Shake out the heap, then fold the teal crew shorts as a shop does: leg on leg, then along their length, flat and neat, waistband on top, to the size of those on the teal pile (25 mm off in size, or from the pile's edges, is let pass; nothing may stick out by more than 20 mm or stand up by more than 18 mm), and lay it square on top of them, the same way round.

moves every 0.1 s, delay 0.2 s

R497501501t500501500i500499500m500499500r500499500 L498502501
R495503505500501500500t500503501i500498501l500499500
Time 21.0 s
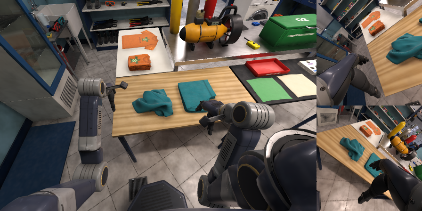C553 R547618319500600501479499598096t515488623i521606624m504606625r487607622l472604602e542632258 L441628356500600500521500402096t515512623i521394624m504394625r487393622l472396602e439623270

R492505513500502500500t500508502i500496501m500497500r500497500l500498501
R488508523499503500500t500502501i500498501m500497500l500498501
R485512531499504500500t500501500m500499500r500499500l500501500
R482515536500505500500t500501500i500498500r500496500l500497502
R480517537501506500500t500507501i500495501m500499500r500494500l500495503
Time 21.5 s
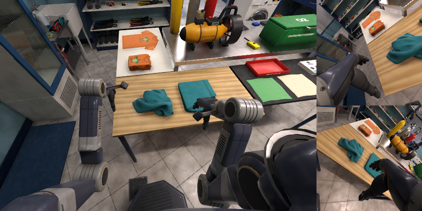C553 R545620325500600500482500598094t515493625i521602625m504604625r488604622l472603603e542632259 L441628356500600500521500402096t515512623i521394624m504394625r487393622l472396602e439623270

R479519536501506500500t500504500i500498500m500496500r500497500l500499501
R480521536500506500500t500503500i500496500m500495500r500496500l500497502
R482523536500506500500t500502499m500495500r500496500l501496502
R483524535501506500500t500503500i500497500m500495500r500495500
R483525533501507500500t500504500i500497500m500495500r500495500
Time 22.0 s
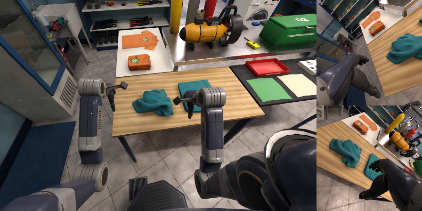C553 R534630346500600499494501600086t515497625i521597626m504600625r488598622l472599605e541631265 L441628356500600500521500402096t515512623i521394624m504394625r487393622l472396602e439623270

R484525532500507500500t500504500i500497500m500495500r500495500l500496501
R485526531500506500500t500505500i500497500m500495500r500495500l500496502
R486527530501506500500t500504500i500497500m500495500r500496500l500498501
R486529529501506500500t500504500i500497500m500495500r500497500l500497501
R487530528501505500500i500497500m500495500r500497500l500497501
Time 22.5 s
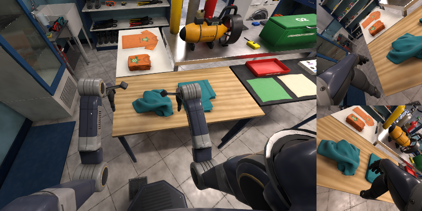C553 R527644363500600499506501600074t515504624i521593626m504592625r488590622l472592608e538630272 L441628356500600500521500402096t515512623i521394624m504394625r487393622l472396602e439623269

R488532527501504500500t500503500i500497500l500497501
R488535526500504500500i500497500m500497500r500498500l500498500
R489535524500504500500t500502500i500497500r500498500l500498500
R490534521501504500500i500497500m500498500
R492530517501503500500t500502500i500501500m500499500
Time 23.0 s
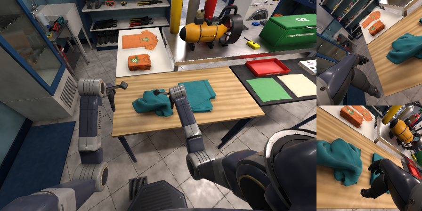C553 R521660377500600499514501599064t515508624i521588626m504586625r488587622l473588609e535628279 L441628356500600500521500402096t515512623i521394624m504394625r487393622l472396602e439623269

R494524513501502500500t500507500i500498500m500498500
R496516508501502501500t500502500i500500499m500499500
R498508504t500506500i500496500m500498500
Rt500497500i500499500m500501500
Rm500501500
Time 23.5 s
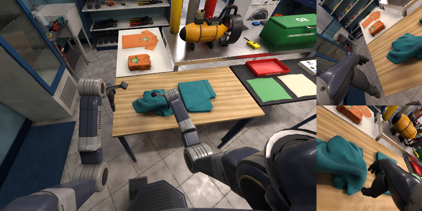C553 R518672384500600500519500598057t515512625i521585625m504584625r488585622l472587609e533625284 L441628356500600500521500402096t515512623i521394624m504394625r487393622l472396602e439623269

hold
hold
hold
R497503502
hold
R498503502
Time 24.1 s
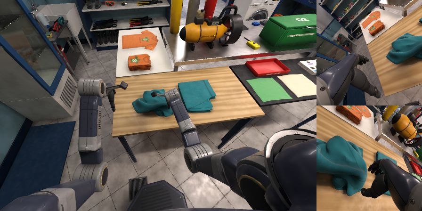C553 R518672384500600500519500598060t515510625i521584626m504585625r488585622l472587609e533625284 L441628356500600500521500402096t515512623i521394624m504394625r487393622l472396602e439623269

hold
hold
R498507501
R498513501
R499520500
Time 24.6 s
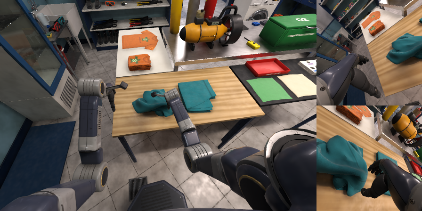C553 R518673385500600500519500598060t515510625i521584626m504585625r488585622l472587609e533625285 L441628356500600500521500402096t515512623i521394624m504394625r487393622l472396602e439623269

R499524500
R499526499
R499525500
R499521500
R499516500
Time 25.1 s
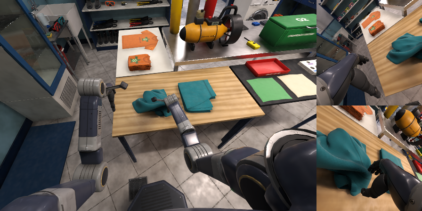C553 R518684384500600500519500598060t515510625i521584626m504585625r488585622l472587609e533625284 L441628356500600500521500402096t515512623i521394624m504394625r487393622l472396602e439623269

hold
R498504501
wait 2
R498503501
R499505501
R499507501
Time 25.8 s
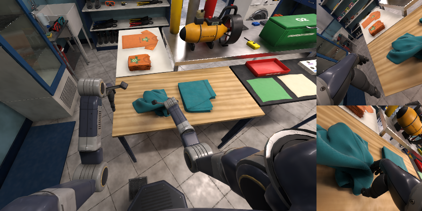C553 R518689384500600500519500598060t515510625i521585626m504585625r488585622l472587609e533625285 L441628356500600500521500402096t515512623i521394624m504394625r487393622l472396602e439623269

R499508502
R498508501
R498509501i501499500
R498510501
R499510500
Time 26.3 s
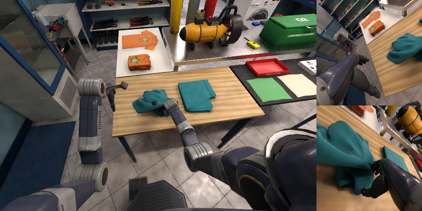C553 R518691384500600501519500598060t515510625i521585626m504585625r488585622l472587609e533625285 L441628356500600500521500402096t515512623i521394624m504394625r487393622l472396602e439623269

R499509501
R499510501
R499511500
R499501500i500501500
Rm499500501
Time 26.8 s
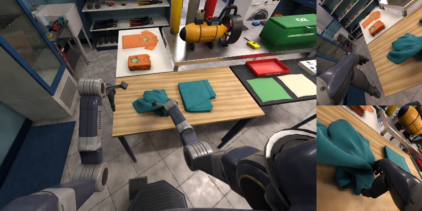C553 R518693385500600501519499598059t515510625i522584625m504584625r488585622l472587609e533625286 L441628356500600500521500402096t515512623i521394624m504394625r487393622l472396602e439623270

Ri499501500
hold
hold
hold
R499504500t500501500i500499500m500499499r500494500l500494500
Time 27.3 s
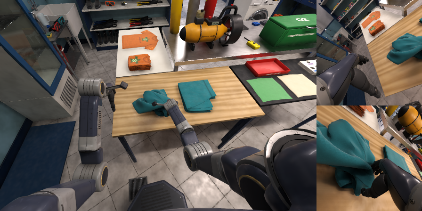C553 R518693384500600501519499598060t515510625i521584625m503584626r488585622l472587609e533625286 L441628356500600500521500402096t515512623i521394624m504394625r487393622l472396602e439623269

Rt500511499i500494500m501496499r500493500l500493500
Rt501521498i500489500m501493499
Rt501525496i500486499m501492499r500497500l500497500
Rt502524495i500484498m500490499r500495500l500495500
Rt501515496i500486498m500490499r500492500l500492500
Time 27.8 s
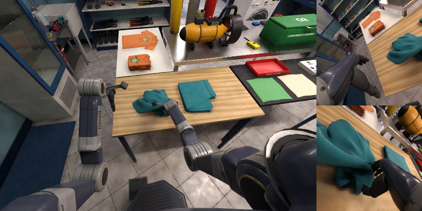C553 R518693384500600501519499598053t515515624i521582625m504583625r488580622l473581609e533625286 L441628356500600500521500402096t515512623i521394624m504394625r487393622l472396602e439623269

R498504500499500499500t501508498i500489498m500492499r500491500l500491500
Rt500501500i500493499m500494500r500491500l500492500
Rt499496502i500496500r500493500l500494500
Rl500496500
Rt500501500i500496500m500497500r500497500l500497500
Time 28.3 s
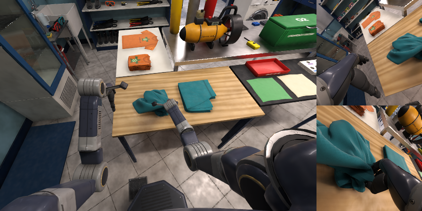C553 R518693384500600500519499598014t517538620i521567624m504569624r488569622l472571609e533625286 L441628356500600500521500402096t515512623i521394624m504394625r487393622l472396602e439623269

Rt500505499i500494499m500496500r500497500l500497500
Rt501515495i500490497m500493499
Rt502520492i499487496m500492498r500497500l500498500
Rt502519492i499487496m500492498l500498500
Rt502516493i499487496m500493498r500497500l500497500
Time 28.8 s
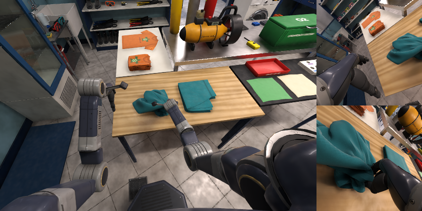C553 R518693384500600501519499598008t516540621i521562624m504564624r488563622l472565609e533625286 L441628356500600500521500402096t515512623i521394624m504394625r487393622l472396602e439623269

R499504500t502516493
Rt502517493i500487496m500493498r500497500l500497500
Ri500486496
Rt502518492m500493498r500497500
Ri499485495m500492497r500497499l501498500
Rt502519491i499485495r500497499
Rl500498500
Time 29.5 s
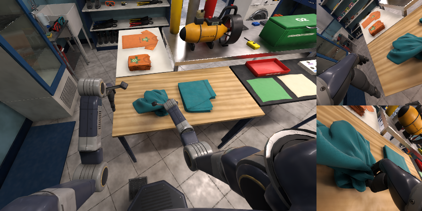C553 R518693384500600500519499598003t516542621i521561624m504561624r488559622l472560609e533625286 L441628356500600500521500402096t515512623i521394624m504394625r487393622l472396602e439623269

Rr500498500
Rt503520491i500484495r500498500
R499504500m501492498l500499500
R497499500i500484494m501492497
R494491501500499500500t502522490i499483494m501492497r500497499l500498500
R490481502501497500500m501491497
R488472504502497500500
R486465504502497500500i500482493r500498500
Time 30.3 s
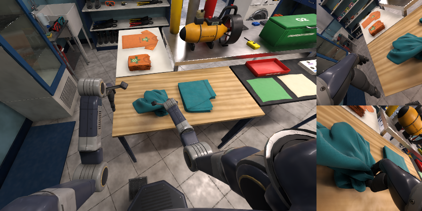C553 R517690384500600501518499598003t516542622i521560625m504559625r487556622l472557609e533625285 L441628356500600500521500402096t515512623i521394624m504394625r487393622l472396602e439623269

R485462504502496499500t503523489m500491496l501499500
R485461504502496500500r500498500
R487461504502496500500
R488460503502496500500l500499500
R489460502502496500500
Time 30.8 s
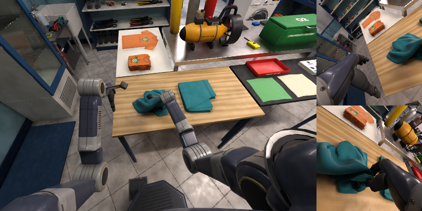C553 R511671385500600505512495599002t516542622i521560626m504559625r487554622l473555609e532625285 L441628356500600500521500402096t515512623i521394624m504394625r487393622l472396602e439623269

R490460501503496500500
R492460500504496500500i499481493
R493460500505496500500t502523489
R493460499506496501500m501490496
R494460499507496501500
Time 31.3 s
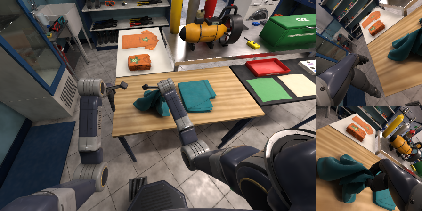C553 R506648386500599511504489599002t517542622i521560626m504559625r487553622l473554609e531624287 L441628356500600500521500402096t515512623i521394624m504394625r487393622l472396602e439623269

R494460499507496501500t502524489r500498500
R494460499507496501500l500499500
R494460499507495501500i499480492
R495459499507495501500t502524488
R495460499507496501500m500489495
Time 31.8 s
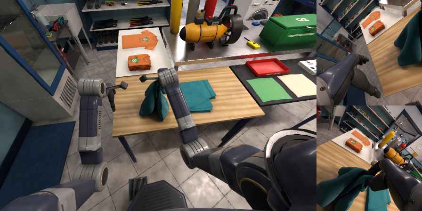C553 R503625385497597524497476597002t517543622i521561626m504558626r487553622l472554609e530623289 L441628356500600500521500402096t515512623i521394624m504394625r487393622l472396602e439623269

R495460499507496502500
R495460498507496502500
R496459498507496501500i496480492
R496459497507496501500
R496459497507496501500
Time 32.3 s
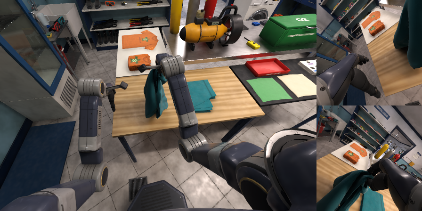C553 R501602384493593537489463592001t518542623i524560626m504558626r487552622l472553609e528620294 L441628356500600500521500402096t515512623i521394624m504394625r487393622l472396602e439623269

R496459497507496501500
R497459497507496501500
R497459497507496502500
R498459497507496502500
R498459496507496501500
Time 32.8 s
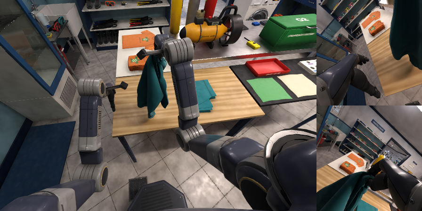C553 R500581383489587547484452586001t517543622i521560626m503558626r487552622l472553609e525614302 L441628356500600500521500402096t515512623i521394624m504394625r487393622l472396602e439623269

R499461496507496501500
R499464496507496501500r501499500
R499470497505497502500
R499477498504498501500
R498487499502498501500
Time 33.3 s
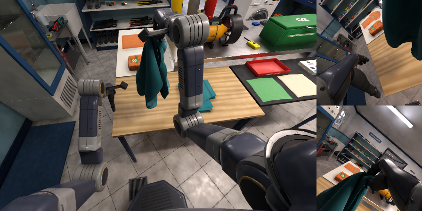C553 R500558380483580558478440577001t517543622i521560626m503558626r487552622l472553609e523604311 L441628356500600500521500402096t515512623i521394624m504394625r487393622l472396602e439623269

hold
R498500501500500500500
hold
hold
hold
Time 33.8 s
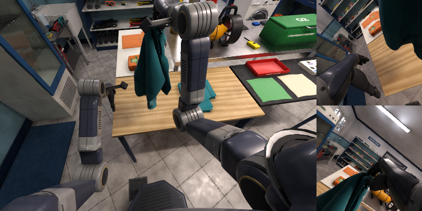C553 R500549379480577561477436573001t517543622i521560626m503558626r488551622l472553609e523601313 L441628356500600500521500402096t515512623i521394624m504394625r487393622l472396602e439623269

hold
hold
hold
hold
hold
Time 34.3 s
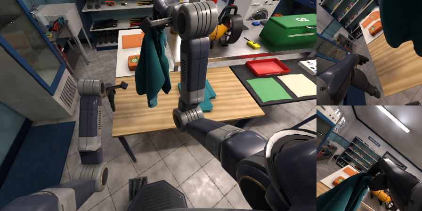C553 R500549379480577561477436573001t517543622i521560626m503558626r488551622l472553609e523601313 L441628356500600500521500402096t515512623i521394624m504394625r487393622l472396602e439623269

hold
hold
hold
hold
hold
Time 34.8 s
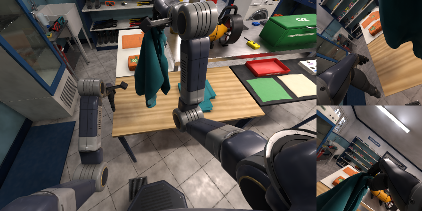C553 R500549379480577561477436573001t517543622i521560626m503558626r488551622l472553609e523601313 L441628356500600500521500402096t515512623i521394624m504394625r487393622l472396602e439623269

hold
hold
hold
hold
hold
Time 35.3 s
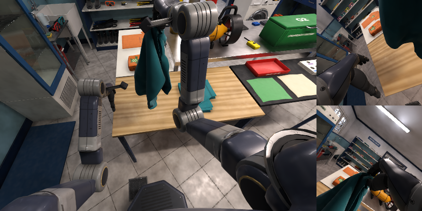C553 R500549379480577561477436573001t517543622i521560626m503558626r488551622l472553609e523601313 L441628356500600500521500402096t515512623i521394624m504394625r487393622l472396602e439623269

hold
hold
hold
hold
hold
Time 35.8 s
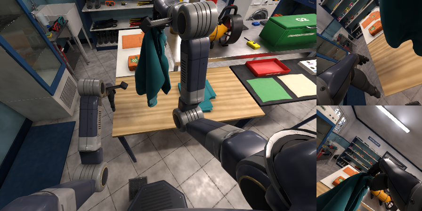C553 R500549379480577561477436573001t517543622i521560626m503558626r488551622l472553609e523601313 L441628356500600500521500402096t515512623i521394624m504394625r487393622l472396602e439623269

hold
hold
hold
hold
hold
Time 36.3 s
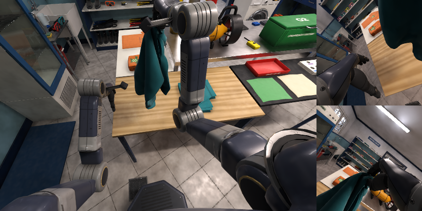C553 R500549379480577561477436573001t517543622i521560626m503558626r488551622l472553609e523601313 L441628356500600500521500402096t515512623i521394624m504394625r487393622l472396602e439623269

hold
hold
hold
hold
hold
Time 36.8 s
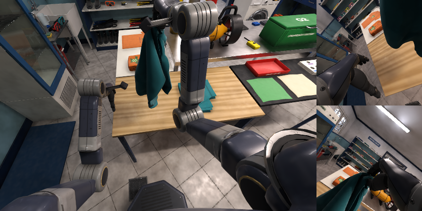C553 R500549379480577561477436573001t517543622i521560626m503558626r488551622l472553609e523601313 L441628356500600500521500402096t515512623i521394624m504394625r487393622l472396602e439623269

hold
hold
hold
hold
hold
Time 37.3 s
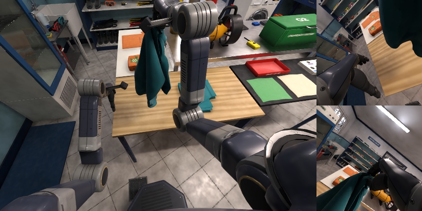C553 R500549379480577561477436573001t517543622i521560626m503558626r488551622l472553609e523601313 L441628356500600500521500402096t515512623i521394624m504394625r487393622l472396602e439623269

hold
hold
hold
hold
hold
